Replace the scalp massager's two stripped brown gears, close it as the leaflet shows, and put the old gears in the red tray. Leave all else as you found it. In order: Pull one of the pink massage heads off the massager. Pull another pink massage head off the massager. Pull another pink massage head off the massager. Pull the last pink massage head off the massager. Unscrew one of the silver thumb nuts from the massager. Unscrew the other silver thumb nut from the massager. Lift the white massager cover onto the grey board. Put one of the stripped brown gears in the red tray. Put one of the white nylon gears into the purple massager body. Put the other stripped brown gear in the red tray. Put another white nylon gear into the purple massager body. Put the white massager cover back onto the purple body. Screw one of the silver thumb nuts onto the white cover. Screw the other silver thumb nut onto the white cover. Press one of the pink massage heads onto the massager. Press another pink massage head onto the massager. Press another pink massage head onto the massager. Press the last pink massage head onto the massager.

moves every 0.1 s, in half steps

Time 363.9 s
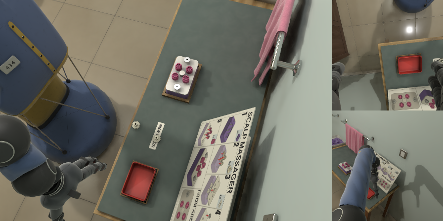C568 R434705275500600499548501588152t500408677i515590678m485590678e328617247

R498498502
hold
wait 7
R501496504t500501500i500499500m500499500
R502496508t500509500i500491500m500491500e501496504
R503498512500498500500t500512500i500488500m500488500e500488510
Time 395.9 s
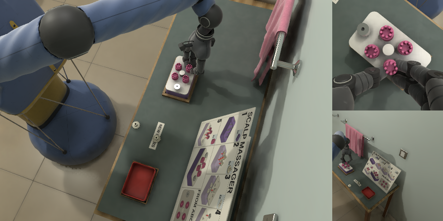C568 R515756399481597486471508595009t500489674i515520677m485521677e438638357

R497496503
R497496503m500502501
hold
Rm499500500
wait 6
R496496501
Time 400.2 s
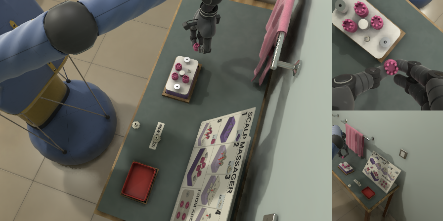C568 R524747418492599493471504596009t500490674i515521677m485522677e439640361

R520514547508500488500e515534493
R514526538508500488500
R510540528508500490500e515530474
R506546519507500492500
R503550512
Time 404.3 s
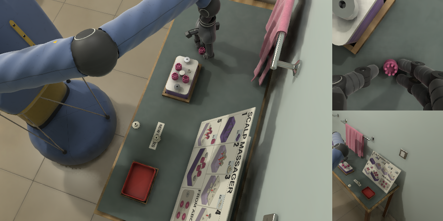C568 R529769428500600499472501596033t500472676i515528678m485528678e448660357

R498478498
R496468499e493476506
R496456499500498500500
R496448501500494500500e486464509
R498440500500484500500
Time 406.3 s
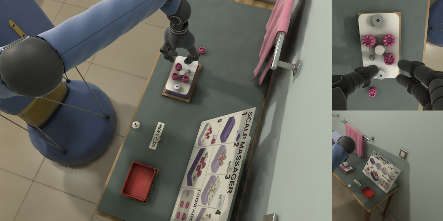C568 R503747404501600500409501540033t500472676i515527678m485527678e428626328

R493518495
R498512500
hold
hold
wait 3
R500498502
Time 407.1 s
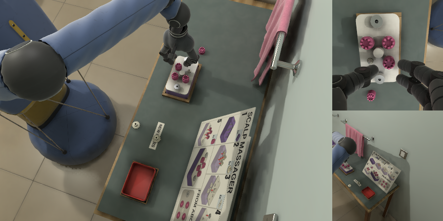C568 R503749404501600500408501540033t500472676i515527678m485527678e429628327

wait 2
R498498502
hold
Rt500503500i500496500m500496500
R498500502t500502500i500498500m500497500
R498504502t500510497i500492498m500492498
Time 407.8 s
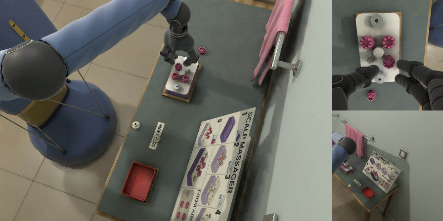C568 R503749404501600500408501540029t500474676i515525678m485525678e429628327

R497508503t500501500i500499500m500498500
R497510503t500508498i500493498m500493498
R498510502t500497502i500502501m500501501
R498510502t500503499i500497499m500497499
R498510502t500496501i500503501m500503501
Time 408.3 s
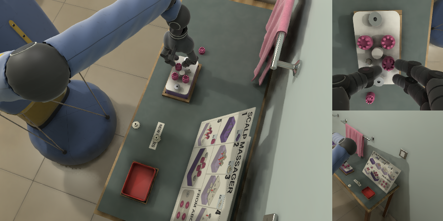C568 R503752404501600500408501540019t500479675i515521677m485520677e430630327

R498510502t500497501i500502501m500503501
R498510502
R498510502
R498508502
R498506500
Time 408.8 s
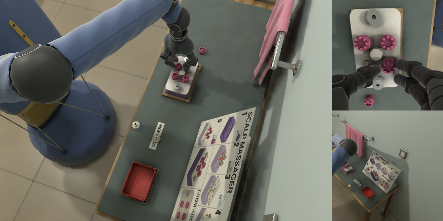C568 R503755404501600500408501540025t500476676i515523678m485523678e431632327

R498504500
hold
hold
R498500502
R498502502
R498502502
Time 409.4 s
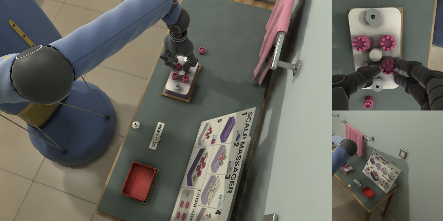C568 R503756404501600500408501540025t500476676i515523678m485523678e432633326

R498502500
R498502500
hold
R500502502
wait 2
Rt500509500i500491500
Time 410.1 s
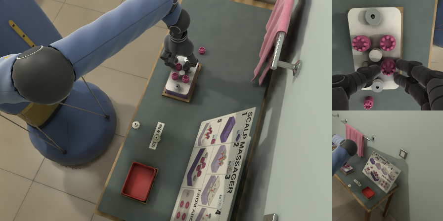C568 R503757404501600500408501540025t500476676i515523678m485523678e432633327

Rt500518496i500483494
hold
Rt500513496i500486494
Rt500511496i499486494
Ri499485494
Rt500510496i499485494m500501500
Ri498486494
Ri498486495
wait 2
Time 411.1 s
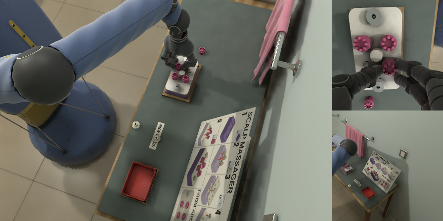C568 R503757404502600500408502540018t500482676i515522678m485523678e432633326

R497502503496500501500
R497500503492500502500
R497500505490500502500
R497500505488500503500
R497500503488500503500
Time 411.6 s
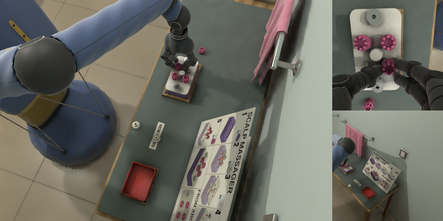C568 R503757404501600495408503540018t500482676i515522678m485523677e433631333

R497500503488500501500m500502501
R498500502488500501500i500487495
R498500502488500501500
R498500502488500501500
R498500502488502501500
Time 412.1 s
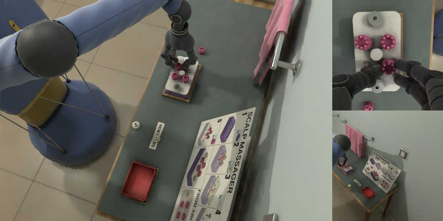C568 R503757405499599487408505539018t500482677i515521678m485523676e433630341

R497500503488502501500
R497500503487500499500
R496502501487500499500
R496502501488500501500
R498502500490500500500
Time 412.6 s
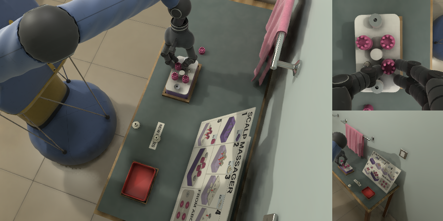C568 R503756405499598480408507539018t500481677i515521678m485522676e433629350

hold
hold
R498502500
R498500500
R498498500
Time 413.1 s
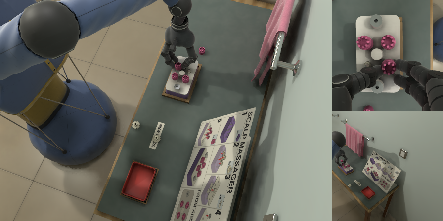C568 R503756405499597477408508539018t500482677i515521678m485522676e433628352

R498498500
R500496498
R500494498
R500492500
R498492500i500486495m500501501
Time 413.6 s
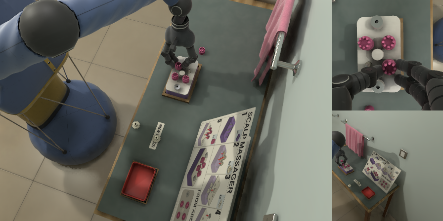C568 R503755405499597476408509539018t500483676i515522678m485524678e433628352

R498492500
R498492500m500501500
R498494500
hold
hold
R498496500
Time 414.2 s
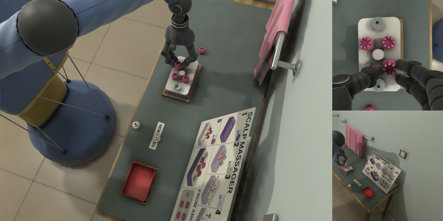C568 R503754405499597476408509539019t500483676i515522678m485525678e433627353

R498492500
R498490500
R498488500
R498486500
R498484500
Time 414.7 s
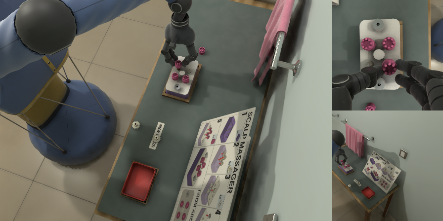C568 R503752405499597476408509539019t500483676i515522678m485525678e432626353

R498486500
R500486500
R500488500
R498490500
R498494500
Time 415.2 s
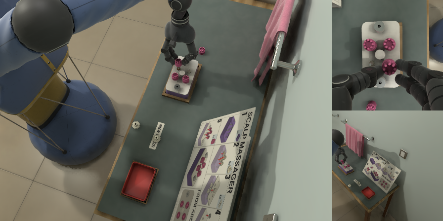C568 R503749405499597476408509539019t500483676i515522678m485525678e431625353

hold
hold
hold
R499494504
R499490506
R499486513500496500500
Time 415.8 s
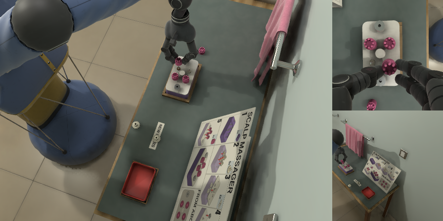C568 R504748405499597476408509539019t500483676i515522678m485525678e431624353

R500484520502492502500
R503484530504484501500
R505486540507476503500
R504490548509470502500e506510507
R505492552509466504500e513520501
